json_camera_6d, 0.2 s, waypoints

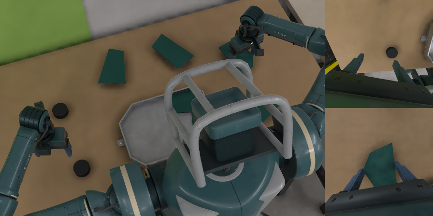R 288 -182 1579, 2 49 87, -85 47 -25, 87. L -322 131 1309, 2 49 87, 100 -1 -2, 83. Base. Camera 1329, -2 -49 -87
{"right": {"position": [0.288, -0.182, 1.579], "rotation": [0.528, 0.734, -0.427, -0.849, 0.466, -0.250], "gripper": 0.087}, "left": {"position": [-0.322, 0.131, 1.309], "rotation": [0.000, -0.871, 0.491, 1.000, -0.009, -0.016], "gripper": 0.083}, "base": [0.000, 0.000, 0.000]}

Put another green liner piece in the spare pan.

{"right": {"position": [0.288, -0.187, 1.572], "rotation": [0.528, 0.734, -0.427, -0.849, 0.465, -0.250], "gripper": 0.082}, "left": {"position": [-0.322, 0.131, 1.309], "rotation": [0.000, -0.871, 0.491, 1.000, -0.009, -0.016], "gripper": 0.083}, "base": [0.000, 0.000, 0.000]}
